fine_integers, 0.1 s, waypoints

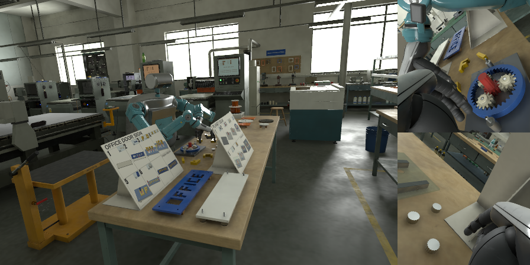R 619 -85 83, -6 19 -98, 85 53 6, 58, tips 15 -3 125, 15 96 126, 6 44 74. L 487 -19 89, 5 -16 -99, -62 77 -16, 26, tips 15 -27 124, 22 -67 125, 4 -67 125. Base. Camera 1495 -1387 518, -57 79 -23, 82 58 -6
61949,-8531,8272,-14465,-26178,-2161,5828,1470,-316,12455,1497,9649,12554,645,4374,7377,48720,-1860,8857,10246,-29533,2636,2580,1547,-2654,12424,2161,-6736,12500,393,-6732,12523,0,0,0

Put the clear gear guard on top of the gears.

63078,-2535,7429,-15408,-24676,-3009,5835,1480,-359,12454,1500,9668,12551,646,4375,7389,50676,4062,8153,13194,-27942,3507,2660,1561,-2581,12427,2158,-6744,12498,379,-6748,12520,3,-15,-1
